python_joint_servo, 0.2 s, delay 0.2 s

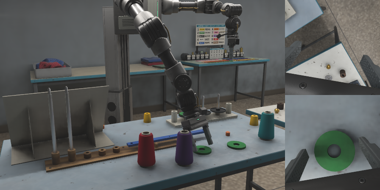R joints 55 45 -121 65 -13 -24 -39, 509 -517 27, 40 -22 -89, -49 -87 0, 94. L joints 90 30 -102 84 -78 2 144, 573 263 328, 0 0 -100, 0 100 0, 110. Torso joints 940. Camera 649 -1589 485, -34 91 -22, 94 35 -2
right.servo_j([0.960, 0.793, -2.107, 1.130, -0.228, -0.414, -0.684])
right.gripper.move(0.094)
left.servo_j([1.577, 0.532, -1.784, 1.471, -1.363, 0.026, 2.512])
left.gripper.move(0.110)
torso.move(0.940)

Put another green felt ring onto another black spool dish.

right.servo_j([0.939, 0.772, -2.104, 1.087, -0.217, -0.396, -0.685])
